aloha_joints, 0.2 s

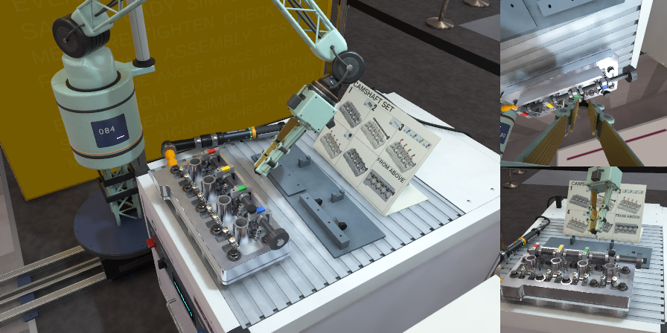R joints -34 53 80 -34 80 -11, 778 284 243, -4 -69 -72, 89 -36 29, 24. Torso joints 143. Camera 1572 -217 995, -67 39 -63, 50 87 0
[-0.596, 0.928, 1.393, -0.592, 1.388, -0.192, 0.14, 0.143]

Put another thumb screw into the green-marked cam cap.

[-0.602, 0.940, 1.415, -0.643, 1.421, -0.314, 0.00, 0.143]
